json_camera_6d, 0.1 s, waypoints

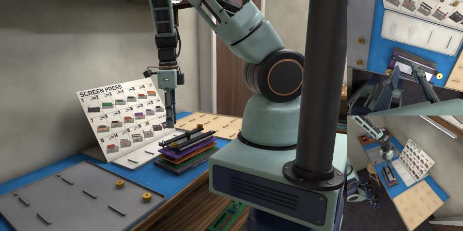R -7 16 905, 6 96 28, 16 -29 94, 38. Base. Camera 430, -5 -96 -28
{"arm": {"position": [-0.007, 0.016, 0.905], "rotation": [-0.986, 0.011, 0.166, 0.156, -0.288, 0.945], "gripper": 0.038}, "base": [0.000, 0.000, 0.000]}

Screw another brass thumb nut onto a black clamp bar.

{"arm": {"position": [-0.057, 0.033, 0.858], "rotation": [-0.864, 0.182, -0.470, -0.501, -0.212, 0.839], "gripper": 0.038}, "base": [0.000, 0.000, 0.000]}
